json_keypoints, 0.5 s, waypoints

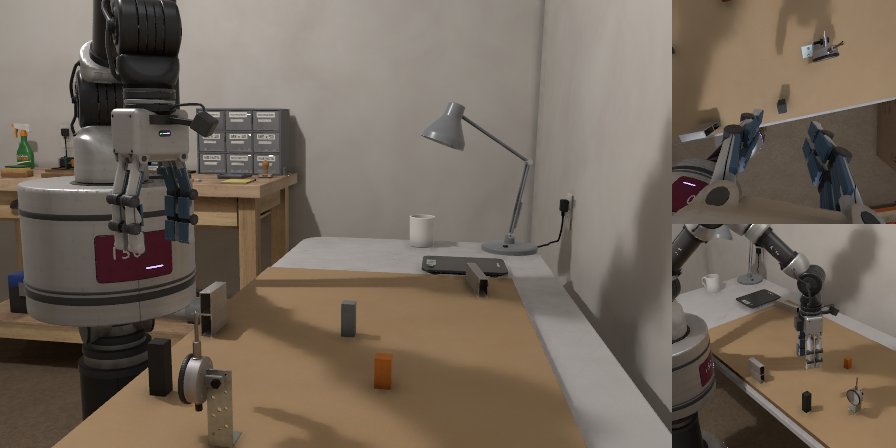R 530 -85 227, 0 0 -100, 33 -94 0, 67. Camera 1312 -349 373, -80 57 -17, 58 82 1
{"arm": {"points": [530.7, -85.3, 347.1, 515.9, -44.3, 227.2, 544.3, -126.2, 227.0]}}

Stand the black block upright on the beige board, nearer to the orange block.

{"arm": {"points": [518.8, -83.6, 235.0, 491.5, -54.2, 115.1, 545.4, -113.1, 115.0]}}
